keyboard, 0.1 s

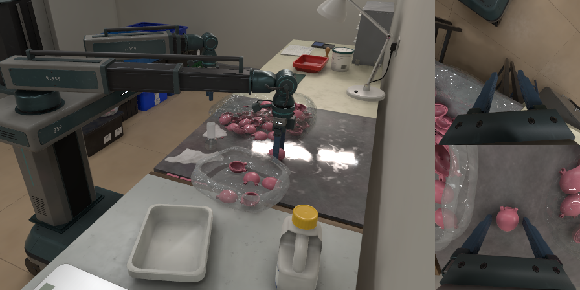R 197 581 956, 0 100 0, 37 0 93, 70. L -35 580 1452, 0 100 0, -24 0 97, 46. Camera 602, 0 50 87, 100 0 0

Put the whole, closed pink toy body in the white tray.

R> x40
